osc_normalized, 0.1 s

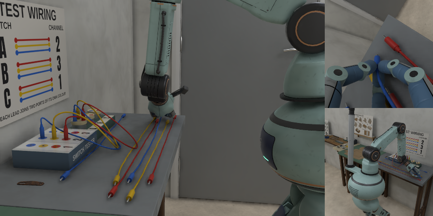R 376 -290 28, 0 -85 -53, 0 53 -85, 3, tips 0 -12 147, 8 3 147, -7 4 147. Base. Camera 224 885 308, 13 -97 -22, -99 -14 0

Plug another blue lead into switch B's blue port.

[0.007, 0.002, 0.073, 0.053, 0.021, 0.028, 1.00, 0.000, 0.035, -0.014, -0.038, -0.022, -0.023, 0.038, -0.025, -0.027, 0.000, 0.000, 0.000]
